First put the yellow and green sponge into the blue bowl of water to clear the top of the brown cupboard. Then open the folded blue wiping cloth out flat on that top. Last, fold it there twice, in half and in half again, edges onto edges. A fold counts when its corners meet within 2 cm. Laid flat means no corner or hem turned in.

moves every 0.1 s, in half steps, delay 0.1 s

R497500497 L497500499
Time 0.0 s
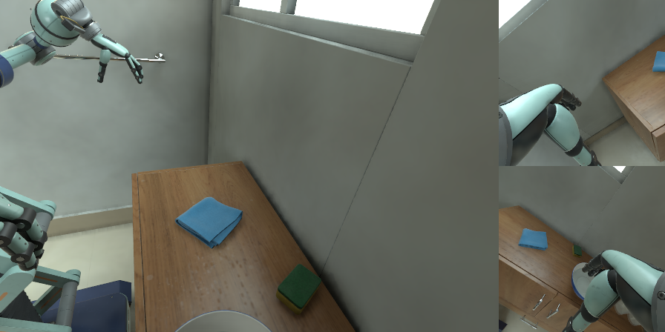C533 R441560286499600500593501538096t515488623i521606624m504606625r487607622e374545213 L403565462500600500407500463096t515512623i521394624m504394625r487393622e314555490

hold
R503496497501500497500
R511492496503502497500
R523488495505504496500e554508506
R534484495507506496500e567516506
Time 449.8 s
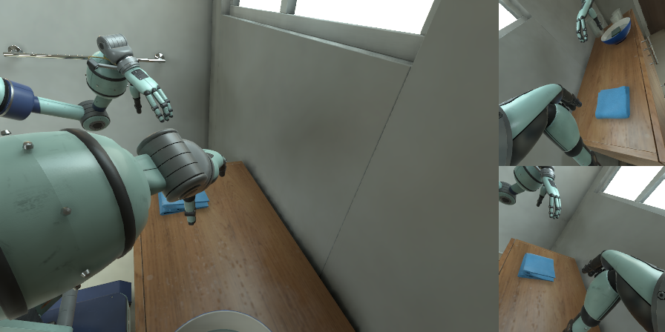C533 R488583344503597525513474596096t515488623i521603625m504606625r487607622e430537246 L433583439515599507416509554096t515512623i521396625m504394626r487393622e365603469

hold
hold
hold
hold
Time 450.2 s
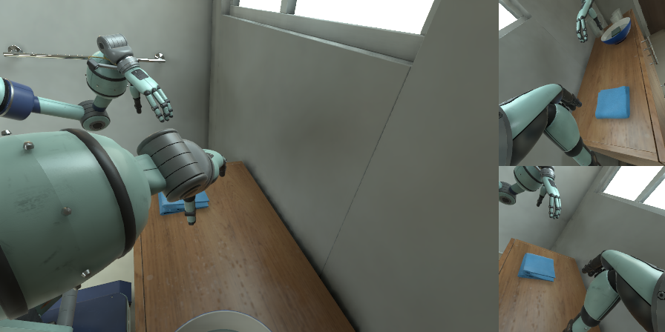C533 R488583344503597525513474596096t515488623i521603625m504606625r487607622e430537246 L433583439515599507416509554096t515512623i521396625m504394626r487393622e365603469

hold
hold
hold
hold
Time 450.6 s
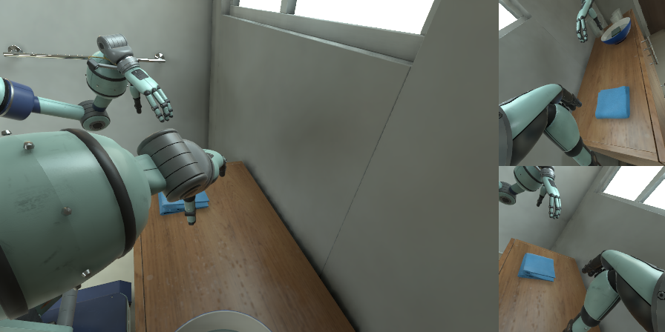C533 R488583344503597525513474596096t515488623i521603625m504606625r487607622e430537246 L433583439515599507416509554096t515512623i521396625m504394626r487393622e365603469

hold
hold
hold
hold
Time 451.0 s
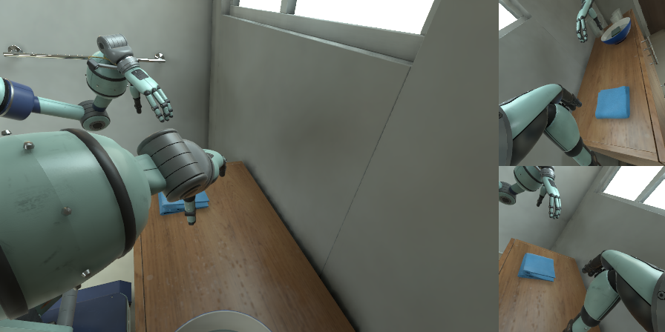C533 R488583344503597525513474596096t515488623i521604625m504606625r487607622e430537246 L433583439515599507416509554096t515512623i521396625m504394626r487393622e365603469

hold
hold
hold
hold
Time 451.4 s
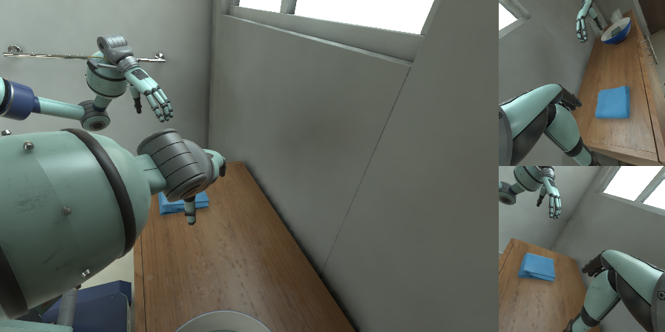C533 R488583344503597525513474596096t515488623i521604625m504606625r487607622e430537246 L433583439515599507416509554096t515512623i521396625m504394626r487393622e365603469

hold
hold
hold
hold
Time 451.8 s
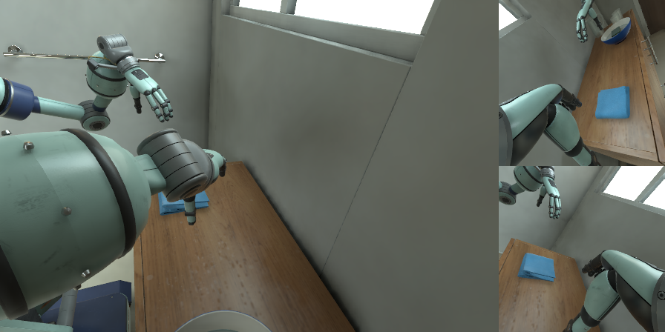C533 R488583344503597525513474596096t515488623i521604625m504606625r487607622e430537246 L433583439515599507416509554096t515512623i521396625m504394626r487393622e365603469

hold
hold
hold
hold
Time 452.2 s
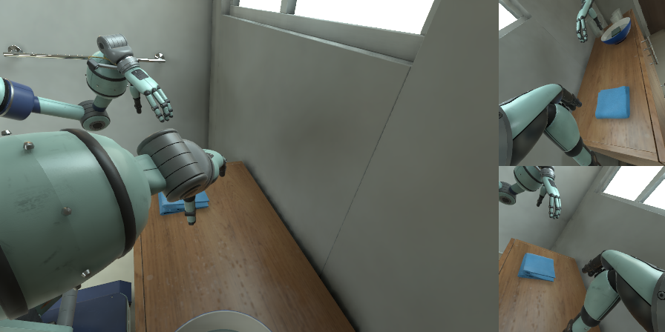C533 R488583344503597525513474596096t515488623i521604625m504606625r487607622e430537246 L433583439515599507416509554096t515512623i521396625m504394626r487393622e365603469

hold
hold
hold
hold
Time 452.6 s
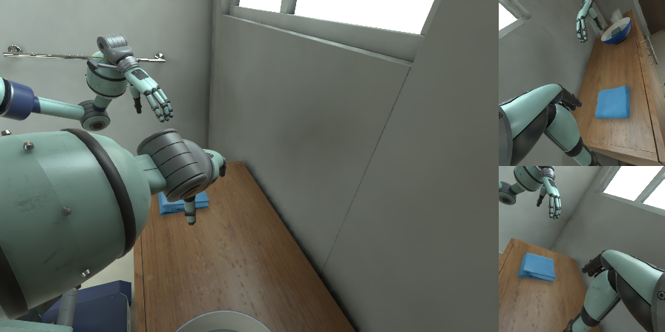C533 R488583344503597525513474596096t515488623i521604625m504606625r487607622e430537246 L433583439515599507416509554096t515512623i521396625m504394626r487393622e365603469

hold
hold
hold
hold
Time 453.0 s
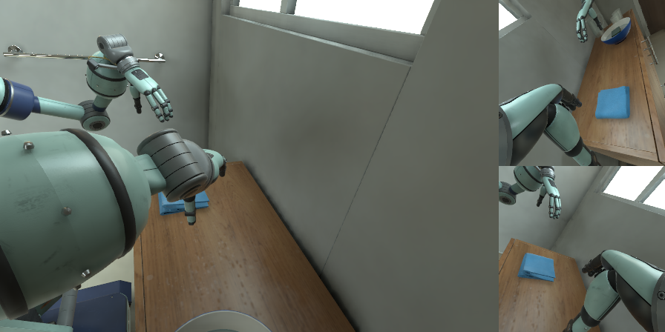C533 R488583344503597525513474596096t515488623i521604625m504606625r487607622e430537246 L433583439515599507416509554096t515512623i521396625m504394626r487393622e365603469

hold
hold
hold
hold
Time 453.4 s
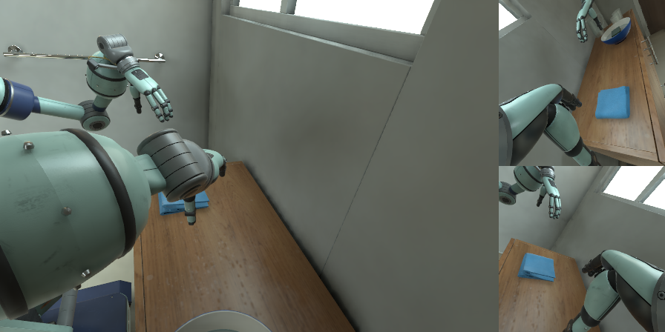C533 R488583344503597525513474596096t515488623i521604625m504606625r487607622e430537246 L433583439515599507416509554096t515512623i521396625m504394626r487393622e365603469

hold
hold
hold
hold
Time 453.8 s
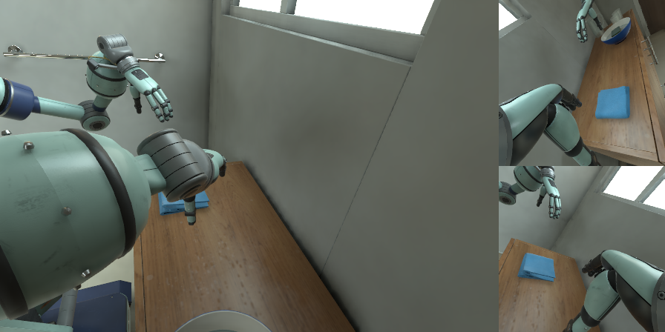C533 R488583344503597525513474596096t515488623i521604625m504606625r487607622e430537246 L433583439515599507416509554096t515512623i521396625m504394626r487393622e365603469

hold
hold
hold
hold
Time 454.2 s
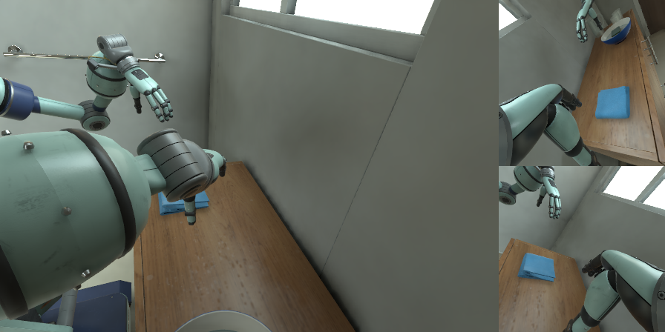C533 R488583344503597525513474596096t515488623i521604625m504606625r487607622e430537246 L433583439515599507416509554096t515512623i521396625m504394626r487393622e365603469

hold
hold
hold
hold
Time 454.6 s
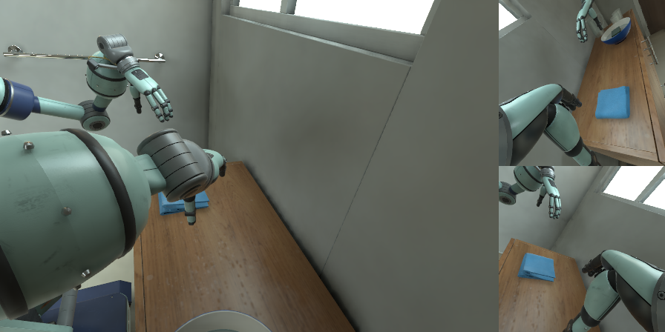C533 R488583344503597525513474596096t515488623i521604625m504606625r487607622e430537246 L433583439515599507416509554096t515512623i521396625m504394626r487393622e365603469

hold
hold
hold
hold
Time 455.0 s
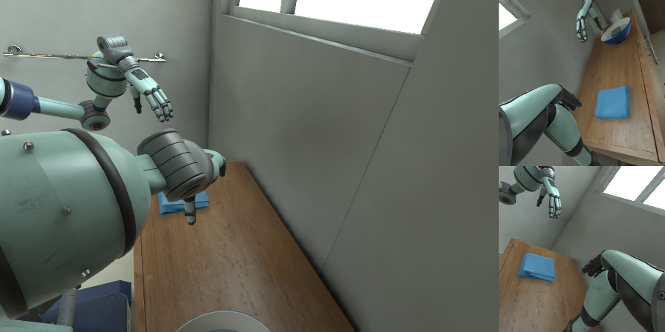C533 R488583344503597525513474596096t515488623i521604625m504606625r487607622e430537246 L433583439515599507416509554096t515512623i521396625m504394626r487393622e365603469

hold
hold
hold
hold
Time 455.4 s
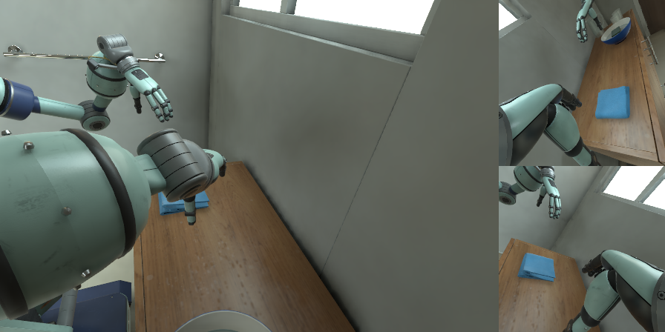C533 R488583344503597525513474596096t515488623i521604625m504606625r487607622e430537246 L433583439515599507416509554096t515512623i521396625m504394626r487393622e365603469

hold
hold
hold
hold
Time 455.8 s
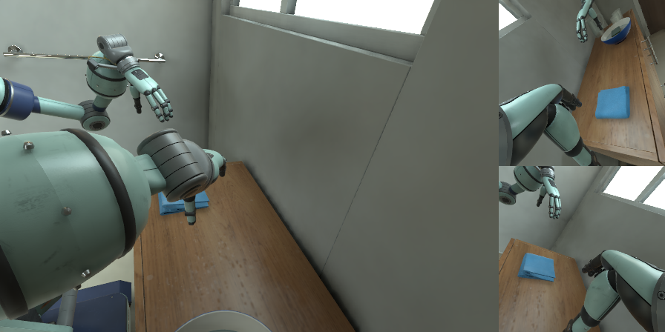C533 R488583344503597525513474596096t515488623i521604625m504606625r487607622e430537246 L433583439515599507416509554096t515512623i521396625m504394626r487393622e365603469

hold
hold
hold
hold
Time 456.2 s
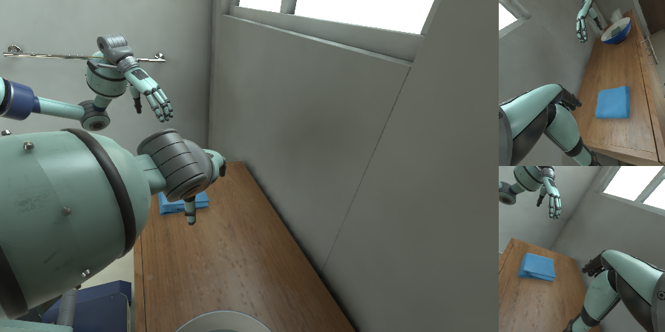C533 R488583344503597525513474596096t515488623i521604625m504606625r487607622e430537246 L433583439515599507416509554096t515512623i521396625m504394626r487393622e365603469

hold
hold
hold
hold
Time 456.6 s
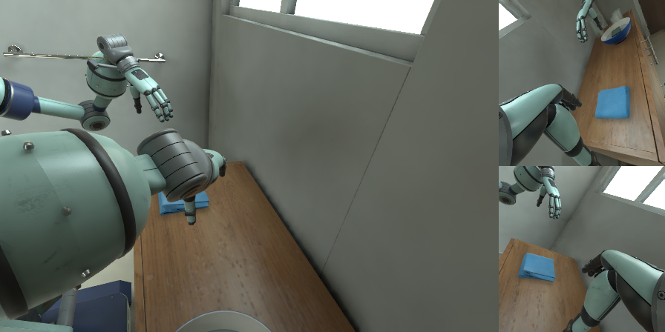C533 R488583344503597525513474596096t515488623i521604625m504606625r487607622e430537246 L433583439515599507416509554096t515512623i521396625m504394626r487393622e365603469

hold
hold
hold
hold
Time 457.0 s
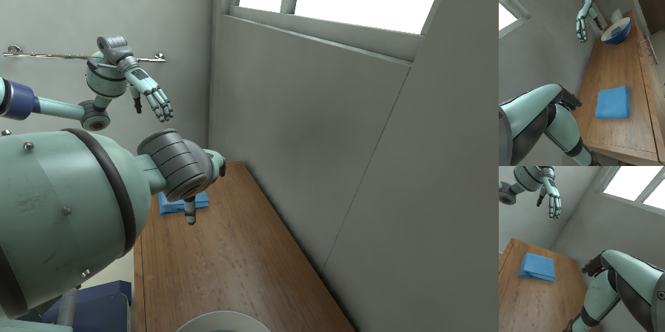C533 R488583344503597525513474596096t515488623i521604625m504606625r487607622e430537246 L433583439515599507416509554096t515512623i521396625m504394626r487393622e365603469

hold
hold
hold
hold
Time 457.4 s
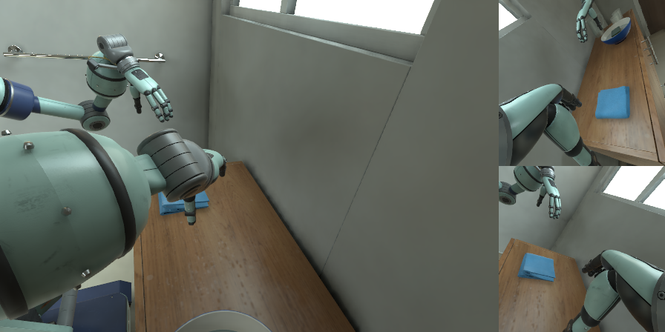C533 R488583344503597525513474596096t515488623i521604625m504606625r487607622e430537246 L433583439515599507416509554096t515512623i521396625m504394626r487393622e365603469

hold
hold
hold
hold
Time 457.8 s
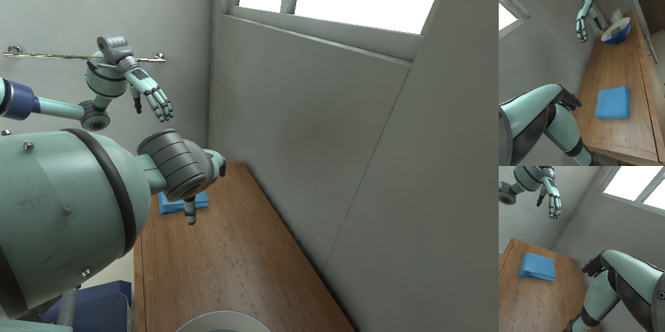C533 R488583344503597525513474596096t515488623i521604625m504606625r487607622e430537246 L433583439515599507416509554096t515512623i521396625m504394626r487393622e365603469

hold
hold
hold
hold
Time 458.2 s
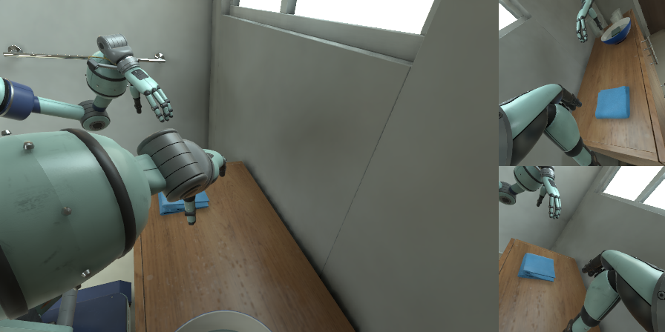C533 R488583344503597525513474596096t515488623i521604625m504606625r487607622e430537246 L433583439515599507416509554096t515512623i521396625m504394626r487393622e365603469

hold
hold
hold
hold
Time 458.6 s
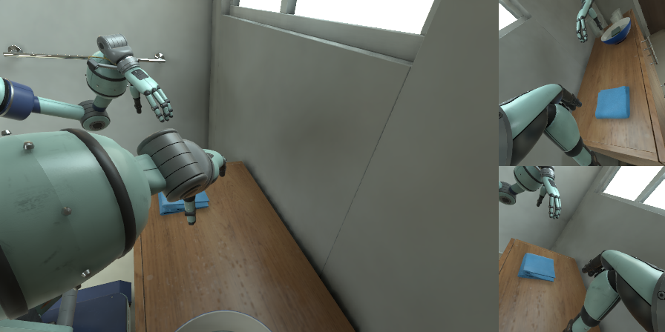C533 R488583344503597525513474596096t515488623i521604625m504606625r487607622e430537246 L433583439515599507416509554096t515512623i521396625m504394626r487393622e365603469

hold
hold
hold
hold
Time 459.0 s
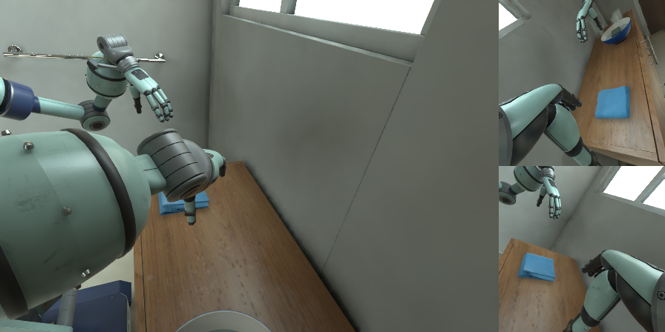C533 R488583344503597525513474596096t515488623i521604625m504606625r487607622e430537246 L433583439515599507416509554096t515512623i521396625m504394626r487393622e365603469

hold
hold
hold
hold
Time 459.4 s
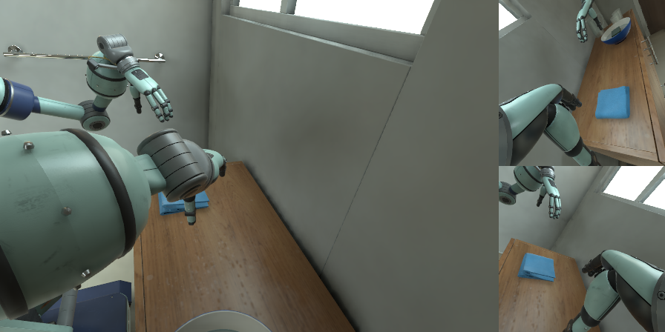C533 R488583344503597525513474596096t515488623i521604625m504606625r487607622e430537246 L433583439515599507416509554096t515512623i521396625m504394626r487393622e365603469

hold
hold
hold
hold
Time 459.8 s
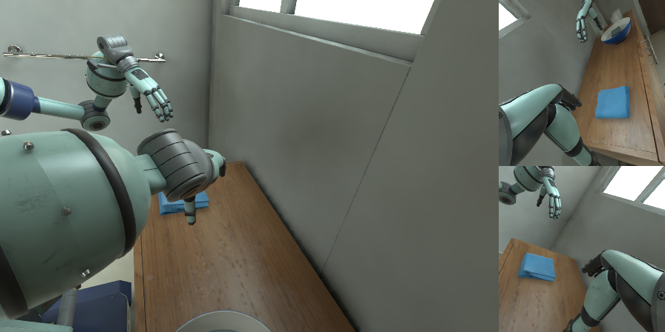C533 R488583344503597525513474596096t515488623i521604625m504606625r487607622e430537246 L433583439515599507416509554096t515512623i521396625m504394626r487393622e365603469

hold
hold
hold
hold
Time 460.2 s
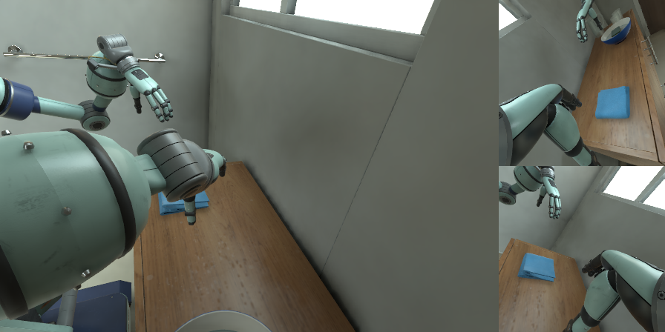C533 R488583344503597525513474596096t515488623i521604625m504606625r487607622e430537246 L433583439515599507416509554096t515512623i521396625m504394626r487393622e365603469

hold
hold
hold
hold
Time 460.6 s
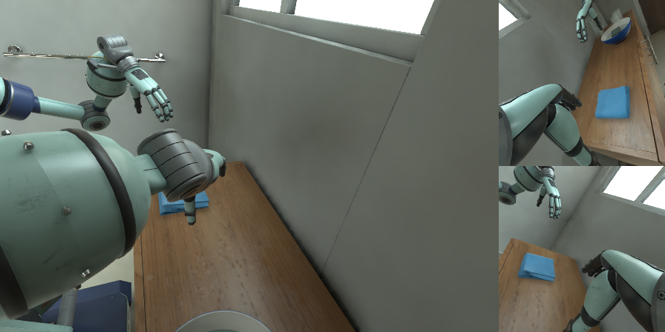C533 R488583344503597525513474596096t515488623i521604625m504606625r487607622e430537246 L433583439515599507416509554096t515512623i521396625m504394626r487393622e365603469

hold
hold
hold
hold
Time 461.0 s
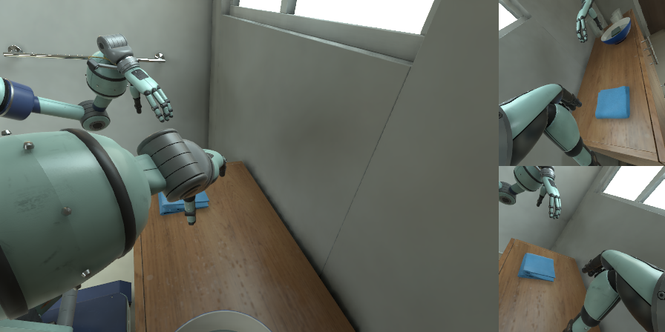C533 R488583344503597525513474596096t515488623i521604625m504606625r487607622e430537246 L433583439515599507416509554096t515512623i521396625m504394626r487393622e365603469

hold
hold
hold
hold
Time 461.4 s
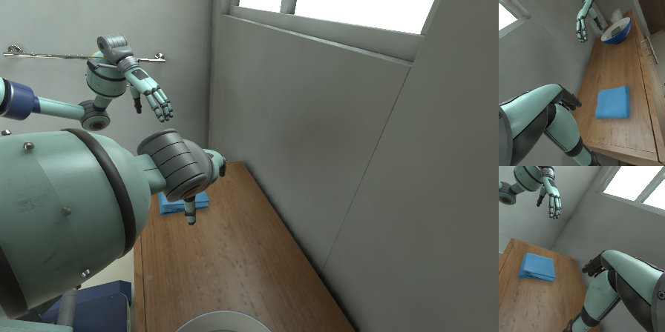C533 R488583344503597525513474596096t515488623i521604625m504606625r487607622e430537246 L433583439515599507416509554096t515512623i521396625m504394626r487393622e365603469

hold
hold
hold
hold
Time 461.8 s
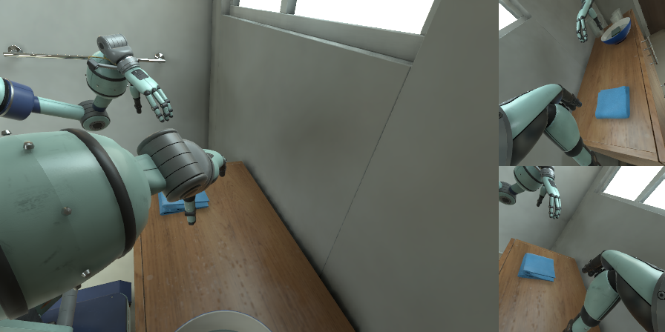C533 R488583344503597525513474596096t515488623i521604625m504606625r487607622e430537246 L433583439515599507416509554096t515512623i521396625m504394626r487393622e365603469

hold
hold
hold
hold
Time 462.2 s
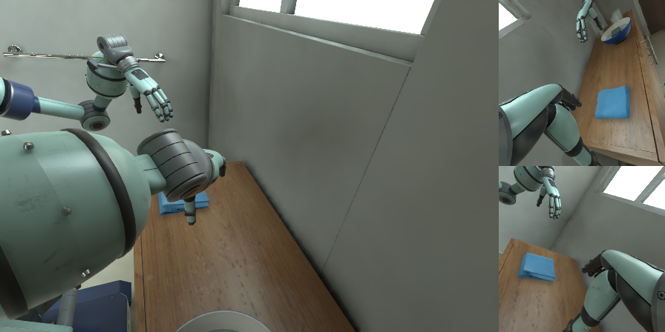C533 R488583344503597525513474596096t515488623i521604625m504606625r487607622e430537246 L433583439515599507416509554096t515512623i521396625m504394626r487393622e365603469

hold
hold
hold
hold
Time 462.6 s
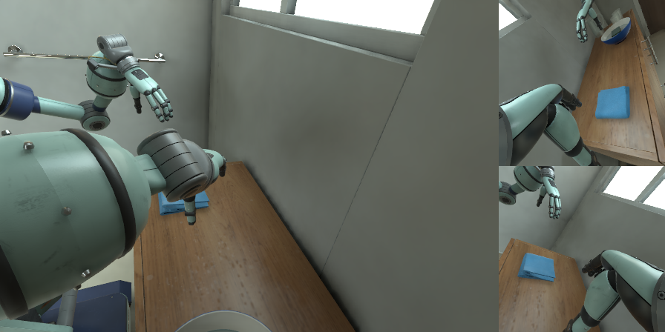C533 R488583344503597525513474596096t515488623i521604625m504606625r487607622e430537246 L433583439515599507416509554096t515512623i521396625m504394626r487393622e365603469

hold
hold
hold
hold
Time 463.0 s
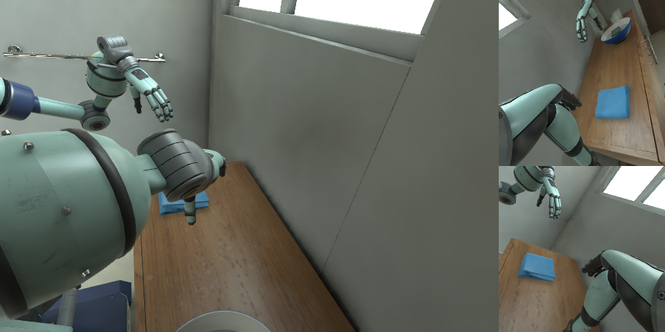C533 R488583344503597525513474596096t515488623i521604625m504606625r487607622e430537246 L433583439515599507416509554096t515512623i521396625m504394626r487393622e365603469

hold
hold
hold
hold
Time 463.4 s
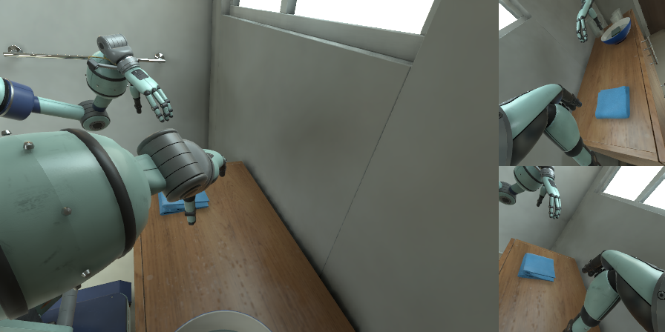C533 R488583344503597525513474596096t515488623i521604625m504606625r487607622e430537246 L433583439515599507416509554096t515512623i521396625m504394626r487393622e365603469

hold
hold
hold
hold
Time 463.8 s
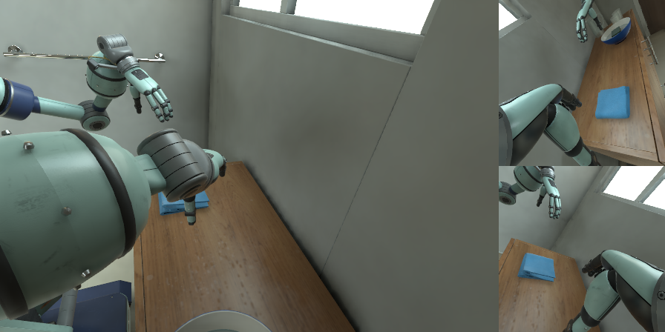C533 R488583344503597525513474596096t515488623i521604625m504606625r487607622e430537246 L433583439515599507416509554096t515512623i521396625m504394626r487393622e365603469

hold
hold
hold
hold
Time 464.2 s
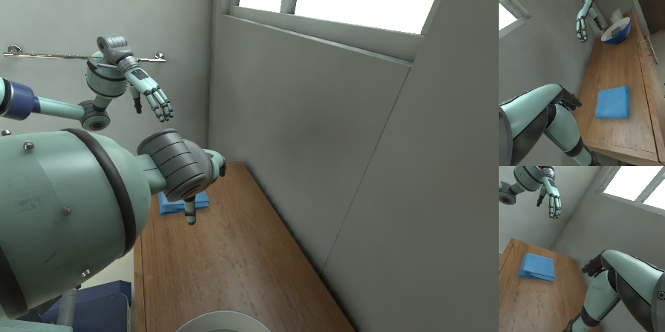C533 R488583344503597525513474596096t515488623i521604625m504606625r487607622e430537246 L433583439515599507416509554096t515512623i521396625m504394626r487393622e365603469

hold
hold
hold
hold
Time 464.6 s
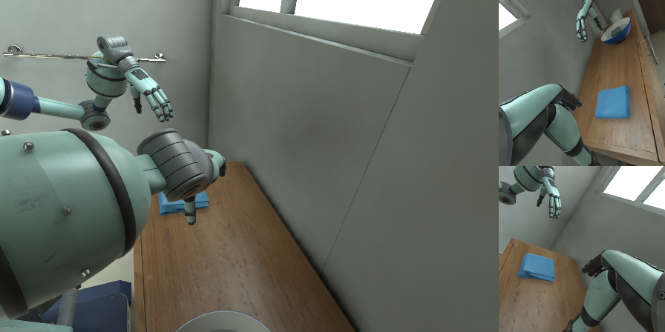C533 R488583344503597525513474596096t515488623i521604625m504606625r487607622e430537246 L433583439515599507416509554096t515512623i521396625m504394626r487393622e365603469

hold
hold
hold
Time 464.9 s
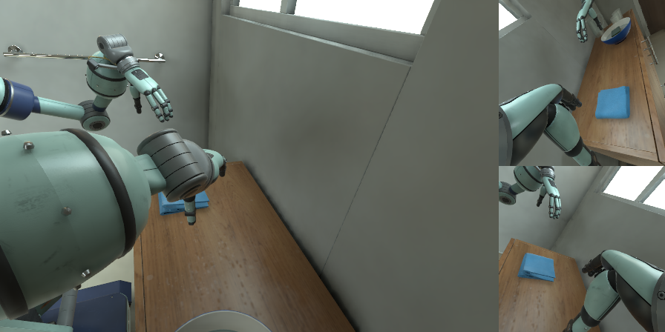C533 R488583344503597525513474596096t515488623i521604625m504606625r487607622e430537246 L433583439515599507416509554096t515512623i521396625m504394626r487393622e365603469

hold
hold
hold
hold
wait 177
done
